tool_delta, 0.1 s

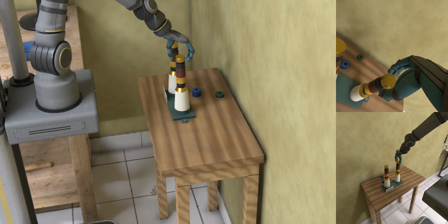R 0 901 1683, -1 100 0, 100 1 -4, 42, tips 13 12 105, 20 66 105, 6 67 106. Base. Camera 1129, -2 55 83, 100 5 0

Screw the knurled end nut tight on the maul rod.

R500501499500501463501t500500500i500500500m500500500 B500500500
